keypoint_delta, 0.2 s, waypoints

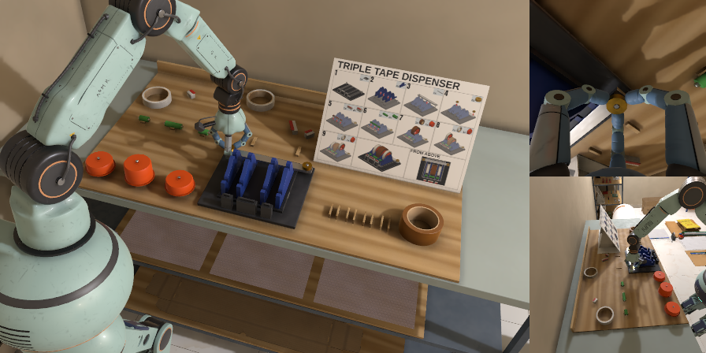R -67 994 1146, 0 100 0, 5 0 100, 24, tips 0 -21 132, 18 10 133, -16 9 131. Base. Camera 1035, 2 69 72, 100 -3 0

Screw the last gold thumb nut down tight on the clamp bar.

R501499499490500517511500484t500506497i491495494m504497498
